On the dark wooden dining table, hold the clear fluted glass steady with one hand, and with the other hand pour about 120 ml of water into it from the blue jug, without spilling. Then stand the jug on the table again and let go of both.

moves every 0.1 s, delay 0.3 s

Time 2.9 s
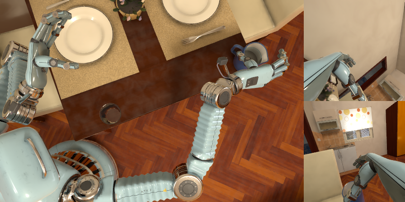C583 R590740319509567574599488499108t516523626i525655627m507655627r489656622l472656603e525740218 L445685314598484512515520403108t516477626i525345627m507345627r489344622l472344603e384750321

hold
hold
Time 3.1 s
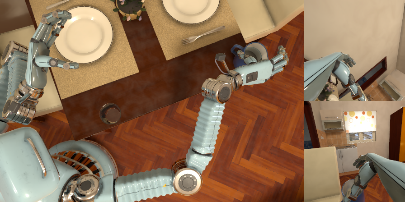C583 R592745322510571570599484502108t516523626i525655627m507655627r489656622l472656603e525741220 L445685314598484512515520403108t516477626i525345627m507345627r489344622l472344603e384750321

hold
hold
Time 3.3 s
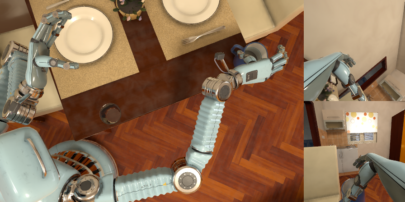C583 R592745322511571570598483502108t516523626i525655627m507655627r489656622l472656603e525742220 L445685313598484512515520403108t516477626i525345627m507345627r489344622l472344603e384750321

hold
R499499499
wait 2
R500501500
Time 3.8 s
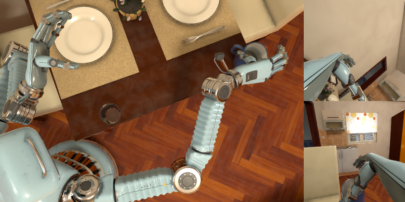C583 R592745322511571570598483502108t516523626i525655627m507655627r489656622l472656603e525741220 L445685314598484512515520403108t516477626i525345627m507345627r489344622l472344603e384750321

R500509502500501500500
R499519504
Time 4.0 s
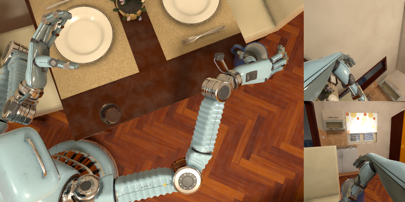C583 R592745322511571570598483502108t516523626i525655627m507655627r489656622l472656603e525741220 L445685314598484512515520403108t516477626i525345627m507345627r489344622l472344603e384750321

R499524505
R500524505
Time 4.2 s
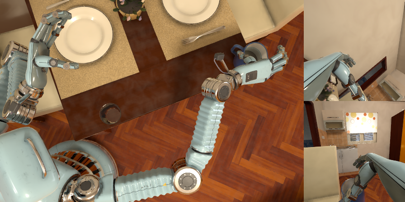C583 R592746322511571570598483502108t516523626i525655627m507655627r489656622l472656603e525742220 L445685313598484512515520403108t516477626i525345627m507345627r489344622l472344603e384750321

R500522504
R500520503
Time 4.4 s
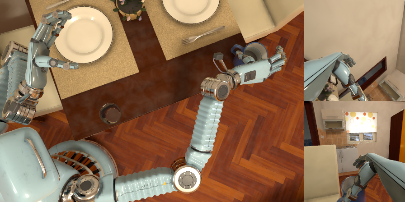C583 R592751323512571570598483501108t516523626i525655627m507655627r489656622l472656603e525744221 L445685314598484512515520403108t516477626i525345627m507345627r489344622l472344603e384750321

R500516502
R500511502t500505500i500494500m500494500r500494500l500497503
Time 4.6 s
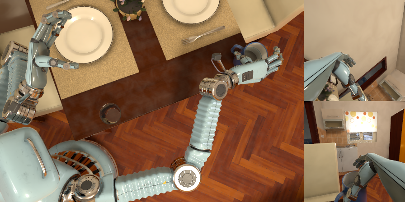C583 R592757324512571570598483501108t516523626i525655627m507655627r489656622l472656603e525747221 L445685314598484512515520403108t516477626i525345627m507345627r489344622l472344603e384750321

R500506501t500509502i500488500m500488500r500488500l500491503
R500503500t500510501i500488500m500488500r500488500
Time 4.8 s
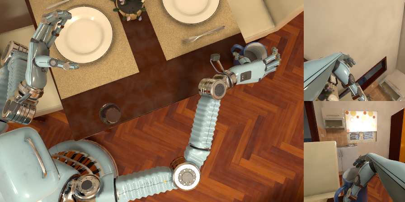C583 R592760325512571570598483501108t516523626i525655627m507655627r489656622l472656603e525748221 L445685314598484512515520403108t516477626i525345627m507345627r489344622l472344603e384750321

Rt500510500i500488500m500488500r500488500l500488500
R499500500t500512500i500495500m500495500r500495500l500496499
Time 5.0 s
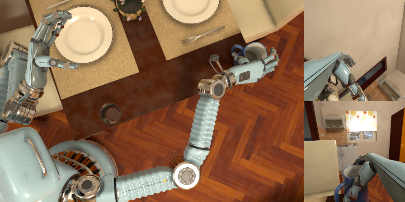C583 R592763325511571570598483501108t516526627i525651628m506651627r489652622l472654605e524749222 L445685314598484512515520403108t516477626i525345627m507345627r489344622l472344603e384750321

R499500500i500495500m500495500r500495500l500496499
R500501500t500504500i500499500m500499500r500495500l500496500
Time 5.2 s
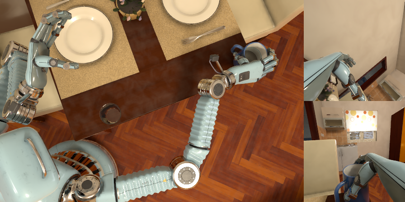C583 R592763325512571570598483501094t516532628i525643627m506643627r489643622l472646607e524749222 L445685314598484512515520403108t516477626i525345627m507345627r489344622l472344603e384750321

Rt500507501i499491502m500495501r500498500
Rt501516501i499484502m500491500r500497501
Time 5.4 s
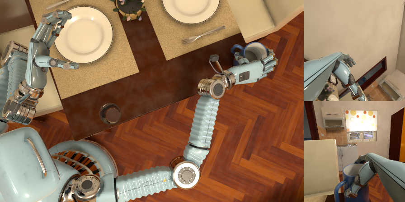C583 R592763325512571570598483501086t516537630i525639627m506639627r489639622l472642606e524749222 L445685314598484512515520403108t516477626i525345627m507345627r489344622l472344603e384750321

R500500500t501520500i499481502m500489500r500496501
hold
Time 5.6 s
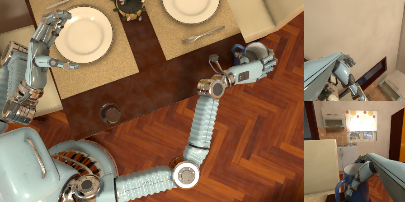C583 R592763325512571570598482501090t516535628i525641627m506641627r489638622l472638606e524749222 L445685313598484512515520403108t516477626i525345627m507345627r489344622l472344603e384750321

R499499500r500496500
R493490499m500488501
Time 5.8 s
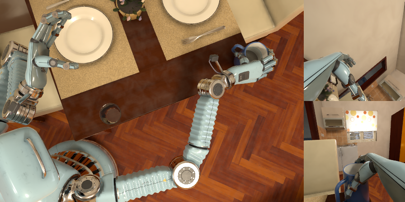C583 R592763325512571570598482501090t516535627i525640627m506641627r489639622l472637606e524749222 L445685314598484512515520403108t516477626i525345627m507345627r489344622l472344603e384750321

R483482497500498500500
R468479496501496500500
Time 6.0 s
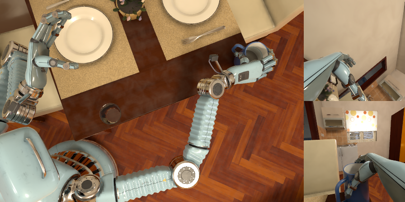C583 R592763325512571570598482501090t517536627i525642627m506642627r488639622l472637606e524749222 L445685314598484512515520403108t516477626i525345627m507345627r489344622l472344603e384750321

R456484493501496500500
R450492493500496500500
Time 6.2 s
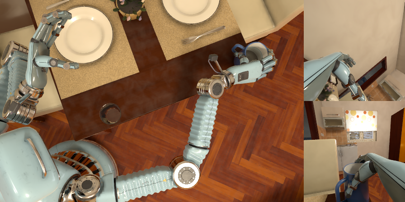C583 R589761325511571569598483502090t516537627i525642627m506643627r488640622l472637607e525748220 L446686314598484512515520403108t516477626i525345627m507345627r489344622l472344603e384750321

R448496493500495500500
R447496494500495500500
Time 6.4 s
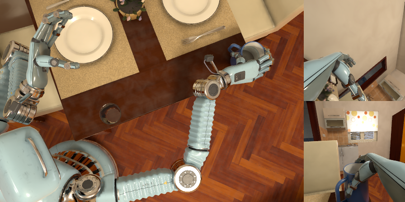C583 R582759324510571570598483504090t516537627i525642627m506643627r488640622l472637607e526746216 L446685313598484512515520403108t516477626i525345627m507345627r489344622l472344603e384750321

R447496494500495500500 L499499499
R448496494500495500500
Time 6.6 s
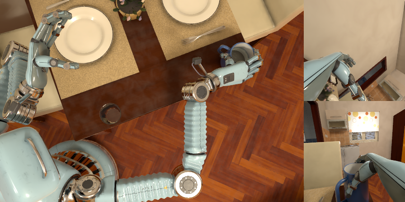C583 R571758323508571570598482507090t516537627i525642627m506643627r488640622l472637607e526745212 L445685314598484512515520403108t516477626i525345627m507345627r489344622l472344603e384750321

R448496493500494501500
R447496493499494501500
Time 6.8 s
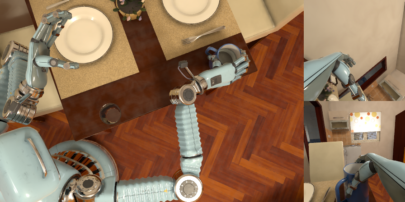C583 R560758322506571571598482510090t516537627i525642627m506643627r488640622l472637607e526745211 L445685314598484512515520403108t516477626i525345627m507345627r489344622l472344603e384750321

R447497493499495500500
R447497494500495500500
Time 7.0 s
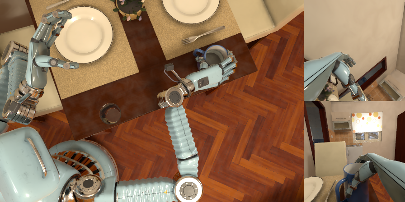C583 R545758320502570571597482514090t516537627i525642627m506643627r488640622l472637607e526744210 L445685314598484512515520403108t516477626i525345627m507345627r489344622l472344603e384750321

R448497494500495500500
R450498494500495500500
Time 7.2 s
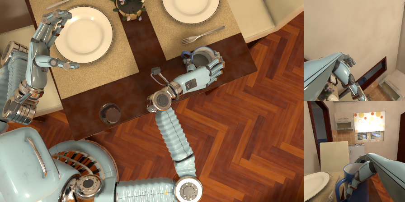C583 R537758319500571570597483517090t516537627i525642627m506643627r488640622l472637607e526745211 L445685314598484512515520403108t516477626i525345627m507345627r489344622l472344603e384750321

R453500495500495500500
R463504496500496500500
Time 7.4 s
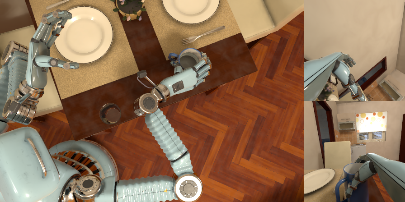C583 R526758318498571571596483520090t516537627i525642627m506643627r488640622l472637607e526746215 L445685314598484512515520403108t516477626i525345627m507345627r489344622l472344603e384750321

R475508497500497500500
R486509498
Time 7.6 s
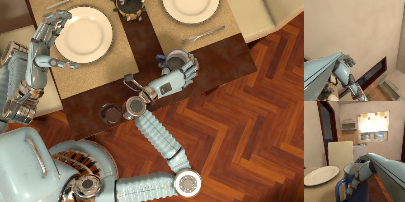C583 R515759317496571570596482523090t516537627i525642627m506643627r488640622l472637607e525748219 L445685314598484512515520403108t516477626i525345627m507345627r489344622l472344603e384750321

R492508499
R496504499
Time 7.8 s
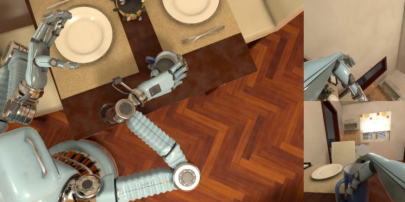C583 R508760316495571570595482525090t516537627i525642627m506643627r488640622l472637607e524751222 L445685314598484512515520403108t516477626i525345627m507345627r489344622l472344603e384750321

hold
hold
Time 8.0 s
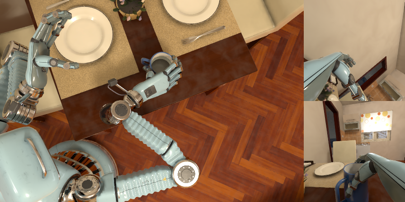C583 R506763316494571570595482526090t516537627i525642627m506643627r488640622l472637607e524752223 L445685314598484512515520403108t516477626i525345627m507345627r489344622l472344603e384750321

hold
R500500499t499509503i499490501m500493500r501498500
